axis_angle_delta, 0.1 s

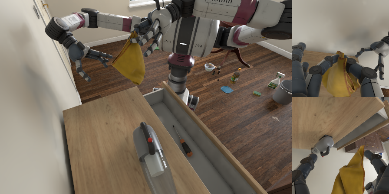R 495 -349 406, 12 71 -69, -98 17 0, 100, tips 0 -60 145, 23 102 129, 0 58 147, -23 103 129. L 497 -150 594, 70 -62 -34, -66 -75 1, 0, tips 0 8 145, 23 -77 145, 0 -7 148, -23 -78 145. Camera 962 45 826, -65 -21 -73, -31 95 0

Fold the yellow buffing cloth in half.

right position: -0.2 0.3 3.3; rotation: 0.99 -0.17 0.02 1.0; gripper: 10.1; thumb: 0.0 0.0 0.0; index: 0.0 -0.1 0.0; middle: 0.0 0.0 0.0; ring: 0.0 -0.1 0.0
left position: 0.4 0.5 -0.5; rotation: 0.05 0.02 1.00 10.1; thumb: 0.0 -2.8 -1.7; index: 0.0 -0.1 0.0; middle: 0.0 4.3 -3.3; ring: 0.0 0.0 0.0
